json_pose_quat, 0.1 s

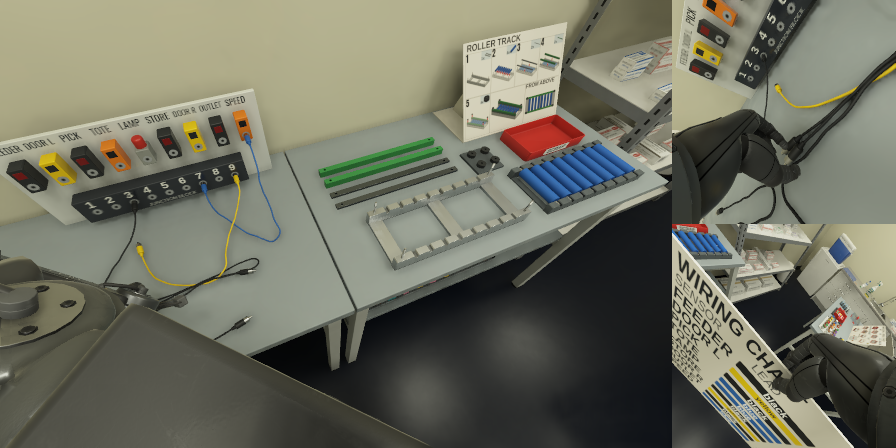R 287 -726 1273, -16 11 -98, 83 -52 -19, 0, tips 13 34 104, 19 44 105, 4 43 104, -10 41 102, -23 41 92. L 161 513 881, -20 17 -96, -51 -86 -4, 14, tips 12 -21 104, 13 -58 106, 6 -37 63, -9 -34 56, -18 -33 51. Base. Head 23 54. Camera 118 27 1534, 53 23 -81, 39 -92 0
{"right": {"position": [0.287, -0.726, 1.273], "rotation": [0.086, -0.870, -0.483, 0.043], "gripper": 0.000, "thumb": [0.013, 0.034, 0.104], "index": [0.019, 0.044, 0.105], "middle": [0.004, 0.043, 0.104], "ring": [-0.010, 0.041, 0.102], "little": [-0.023, 0.041, 0.092]}, "left": {"position": [0.161, 0.513, 0.881], "rotation": [0.055, -0.957, 0.260, 0.121], "gripper": 0.014, "thumb": [0.012, -0.021, 0.104], "index": [0.013, -0.058, 0.106], "middle": [0.006, -0.037, 0.063], "ring": [-0.009, -0.034, 0.056], "little": [-0.018, -0.033, 0.051]}, "base": [0.000, 0.000, 0.000], "head": [0.400, 0.951]}

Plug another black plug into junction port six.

{"right": {"position": [0.287, -0.726, 1.274], "rotation": [0.086, -0.871, -0.483, 0.044], "thumb": [0.014, 0.063, 0.087], "index": [0.015, 0.024, 0.095], "middle": [0.004, 0.038, 0.102], "ring": [-0.009, 0.035, 0.099]}, "left": {"position": [0.160, 0.513, 0.874], "rotation": [0.054, -0.957, 0.260, 0.121], "thumb": [0.013, -0.021, 0.105], "index": [0.012, -0.058, 0.106], "ring": [-0.009, -0.034, 0.055], "little": [-0.018, -0.032, 0.051]}}
